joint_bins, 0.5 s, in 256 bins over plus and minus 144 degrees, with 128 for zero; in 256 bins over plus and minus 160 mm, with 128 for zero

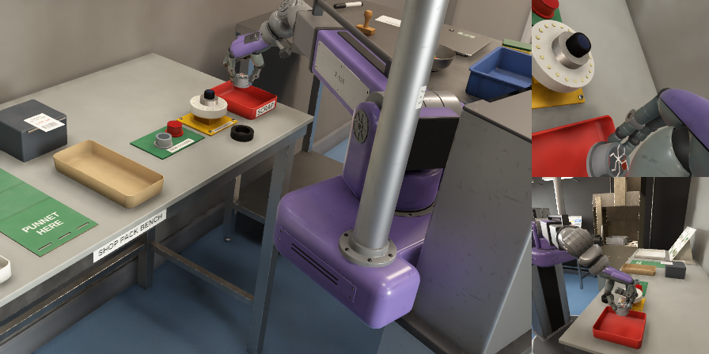R joints 23 89 120 34 -65 -87, 711 -176 85, 24 -19 -95, 64 77 1, 29, tips 16 23 122, 24 67 123, 6 66 123, -8 29 64, -17 31 57. Torso joints 653. Base. Camera -554 883 776, 63 -59 -51, -63 -77 12

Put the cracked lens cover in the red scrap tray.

129 127 131 128 129 128 38 128 124 129 128 130 128 128 130 129 128 128 128 128 128 128 128 128 128 128
